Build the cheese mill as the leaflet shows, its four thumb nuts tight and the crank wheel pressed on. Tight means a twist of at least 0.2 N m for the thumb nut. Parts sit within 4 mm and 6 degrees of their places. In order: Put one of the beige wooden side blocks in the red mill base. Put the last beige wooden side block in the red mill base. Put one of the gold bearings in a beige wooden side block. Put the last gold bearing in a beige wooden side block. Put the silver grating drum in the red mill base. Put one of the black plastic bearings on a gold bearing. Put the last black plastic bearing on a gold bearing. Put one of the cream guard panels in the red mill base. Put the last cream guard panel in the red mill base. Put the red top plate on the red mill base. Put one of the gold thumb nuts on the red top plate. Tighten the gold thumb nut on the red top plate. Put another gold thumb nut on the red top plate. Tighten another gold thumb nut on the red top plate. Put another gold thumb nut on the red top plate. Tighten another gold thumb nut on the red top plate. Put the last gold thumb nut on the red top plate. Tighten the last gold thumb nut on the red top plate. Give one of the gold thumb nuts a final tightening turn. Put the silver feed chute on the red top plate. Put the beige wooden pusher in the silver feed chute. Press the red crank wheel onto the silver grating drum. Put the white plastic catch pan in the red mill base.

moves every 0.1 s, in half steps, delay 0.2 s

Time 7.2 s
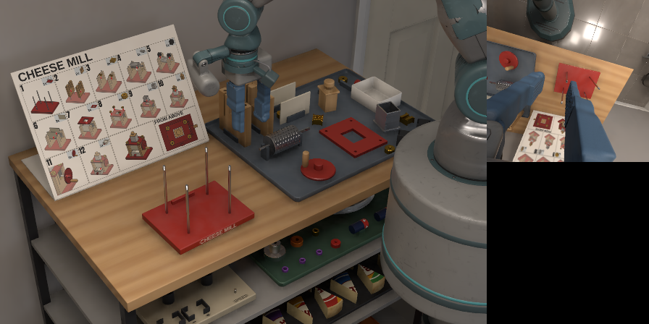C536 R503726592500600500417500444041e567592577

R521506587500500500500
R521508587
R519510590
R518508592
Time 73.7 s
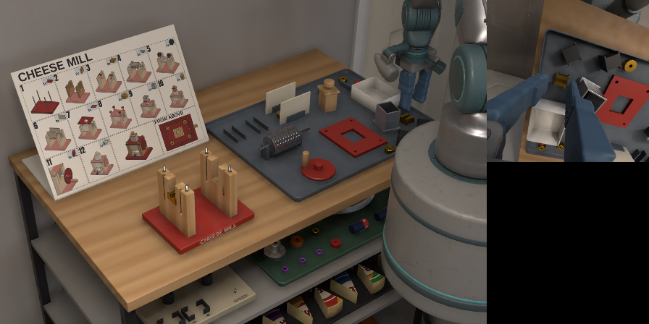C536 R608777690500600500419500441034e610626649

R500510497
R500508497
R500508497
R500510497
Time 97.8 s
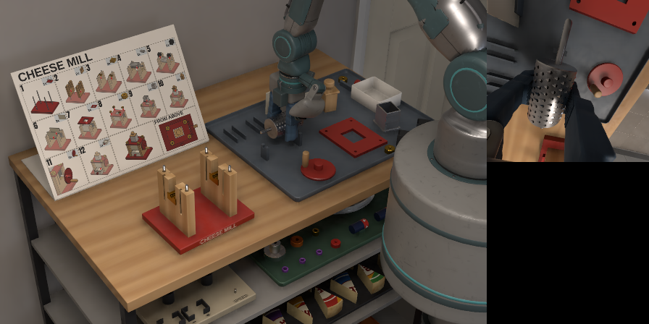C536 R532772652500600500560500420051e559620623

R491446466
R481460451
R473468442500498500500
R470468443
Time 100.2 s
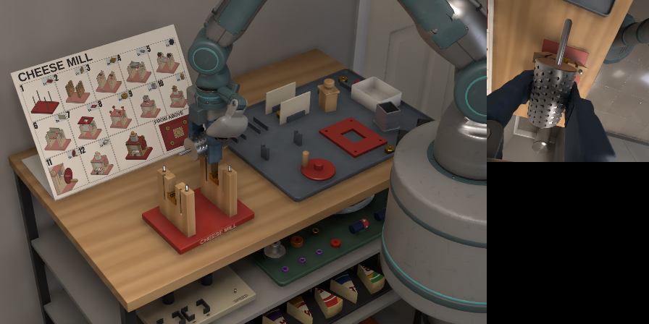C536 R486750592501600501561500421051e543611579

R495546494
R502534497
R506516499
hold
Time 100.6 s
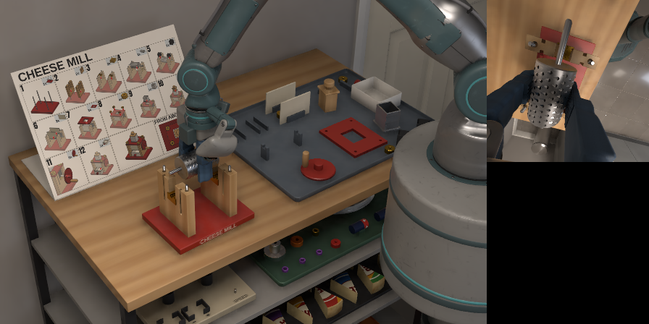C536 R483760590501600500561500421051e537617579

R503498500
hold
hold
R501500498
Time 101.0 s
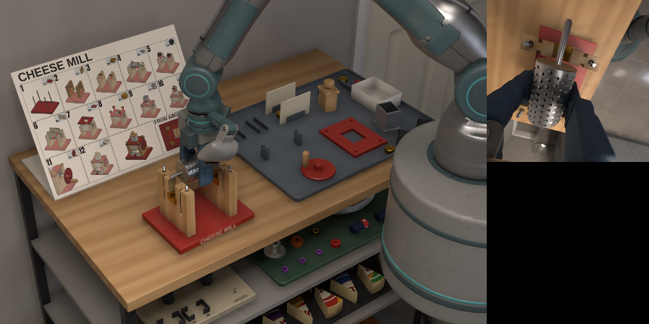C536 R484761590500600500561500421051e536618579

R501504498
R501510498
R501512498
R502510497
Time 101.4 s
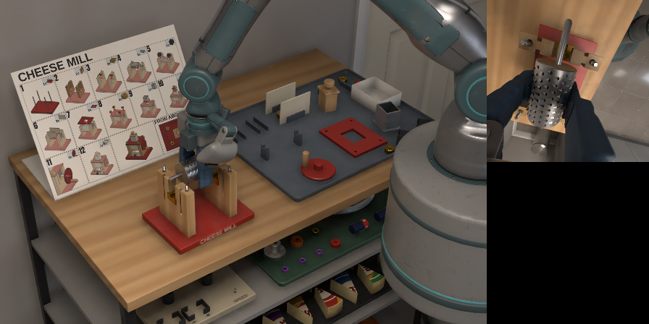C536 R483763590500600500561500421051e536619579

R502506497
R504502498
hold
hold
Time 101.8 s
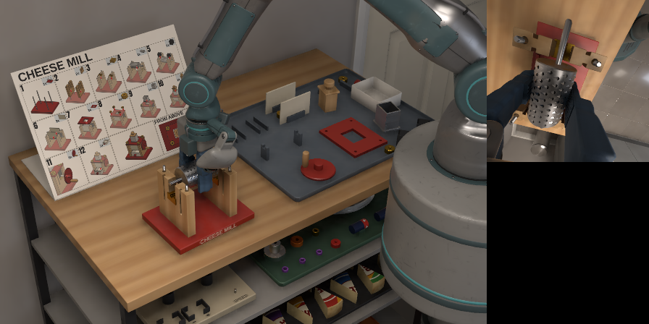C536 R483765589500600500561500421051e534620579

hold
R503500500
R504504501
R504508501
R504508501
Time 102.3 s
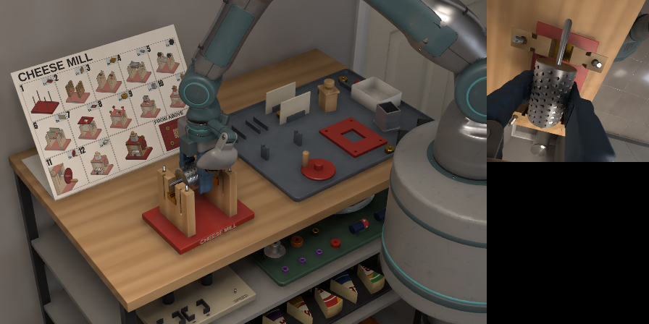C536 R483766590500600500561500421051e534621580

R503508500
R503506500
R503508500
R503508500
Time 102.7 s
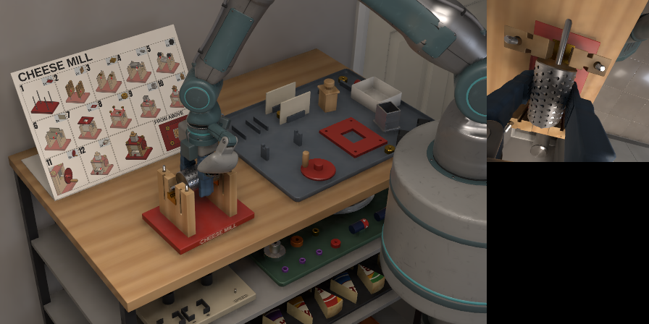C536 R484768590500600500561500421051e533623580

R503508500
R503506500
R503506500
R503506500
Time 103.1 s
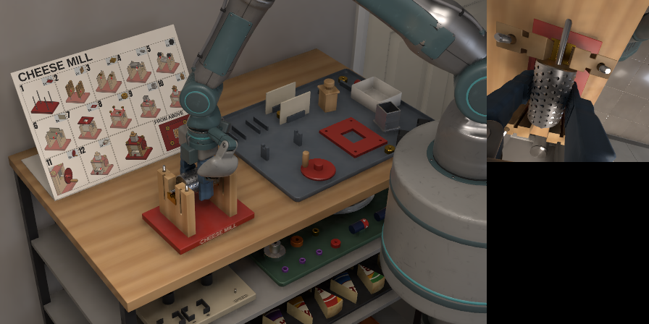C536 R484771590500600500561500421051e532624580

R503504500
R503504500
R501504498
R501504498
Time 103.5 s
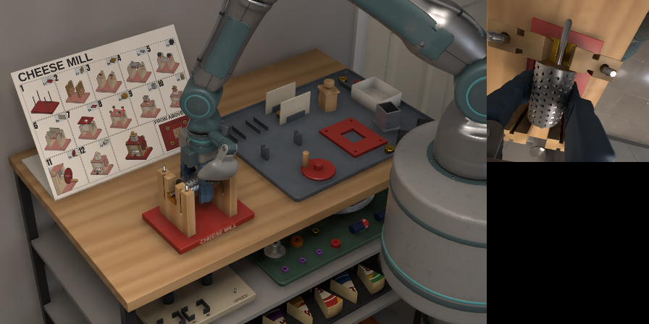C536 R484772590500600500561500421051e531626580

R503496500
hold
hold
hold
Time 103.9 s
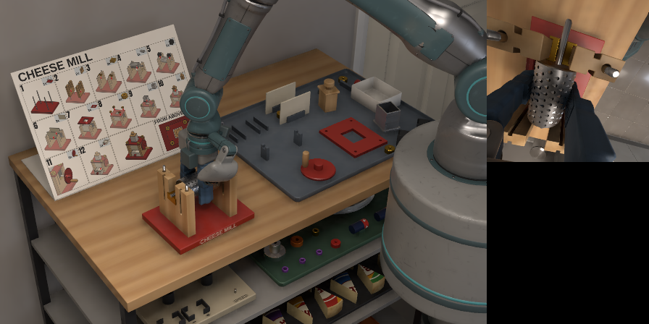C536 R483773590500600500561500421051e531626580

hold
hold
R503498500500500500515
R503498500500500500510
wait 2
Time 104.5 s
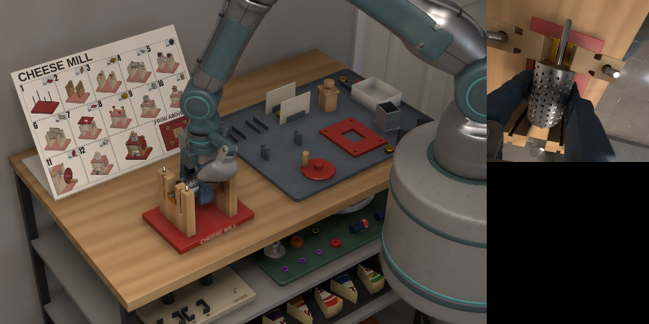C536 R483773590500600500561500421065e531626580

hold
R502494497
R505490494
R508482493
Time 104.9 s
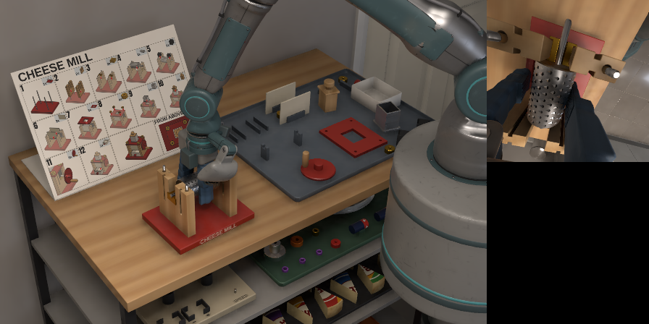C536 R483773590500600500561500421061e531626580

R505472496
R503454500
R502438501
R503430502
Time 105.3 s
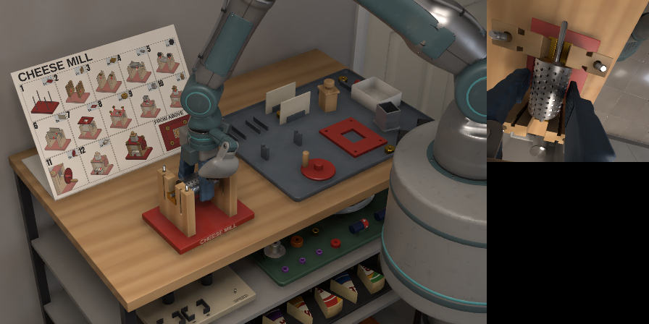C536 R484768589500600500561500421061e533622579

R504428501
R503438500
R501452498
R501472498
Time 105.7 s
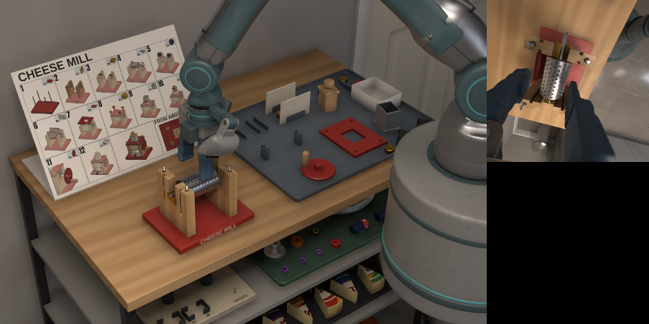C536 R484754589500600500561500421061e540613578

hold
hold
hold
R520494513500506500473
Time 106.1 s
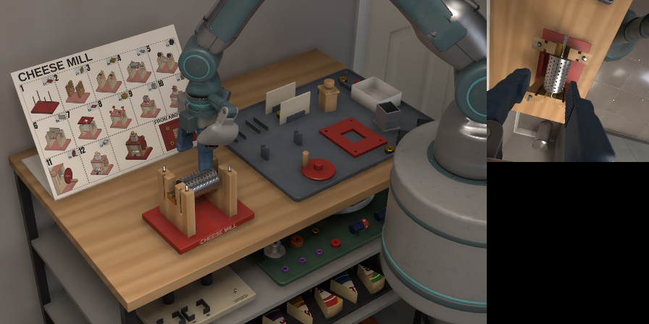C536 R484750589500600500561500421061e542611578

R539492528500514500500
R560488543500522500500
R574488555500526500500
R584490561500528500500
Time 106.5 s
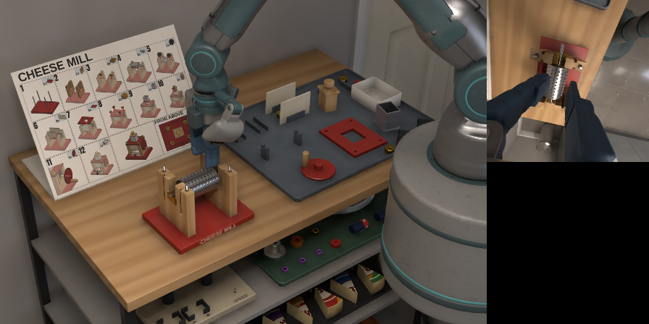C536 R490750594500600500554500416035e546608581

R588494560500528500500
R589502554500524500500
R587508550500522500500
R588510550503520499500
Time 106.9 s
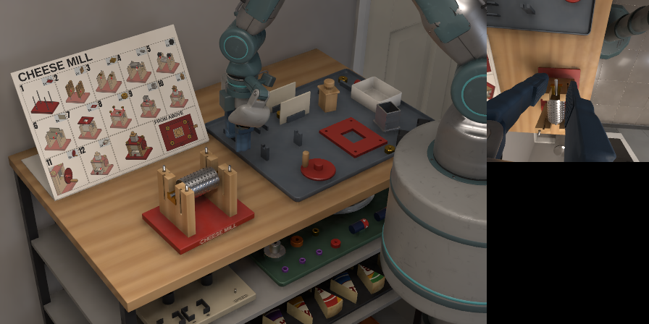C536 R508749607500600499537499407034e554603588

R590510553503520499500
R593510552501518498500
R592510552500520500500
R591510550502520500500
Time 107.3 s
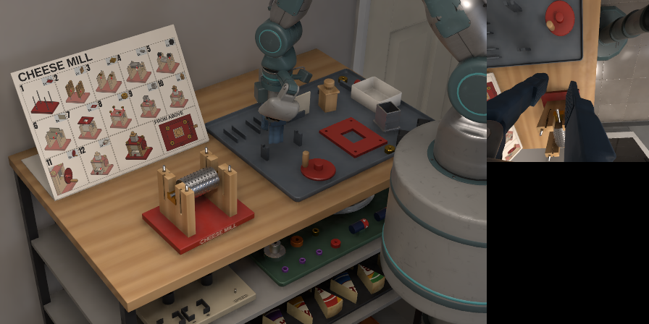C536 R526752617500600500523500403034e561601596

R590510548502520498500
R590510547500520498500
R589508549500520498500
R590508550502520498500
